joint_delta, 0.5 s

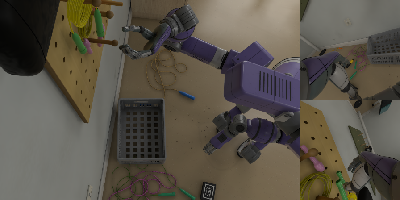R joints 128 64 -11 108 56 -74 -99, 534 -429 1228, 73 -52 45, 67 68 -31, 39, tips 15 20 125, 21 74 126, 4 74 125, -12 75 122. L joints 21 6 -58 113 -47 -75 58, 286 -54 406, 0 0 -100, -100 0 0, 96, tips 15 12 123, 21 -106 124, 4 -106 125, -13 -107 122. Torso joints 138. Camera 786 -4 2034, -22 -26 -94, -79 62 1

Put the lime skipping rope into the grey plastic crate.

R503489493470481509509501t500500500i500500500m500500500r500500500
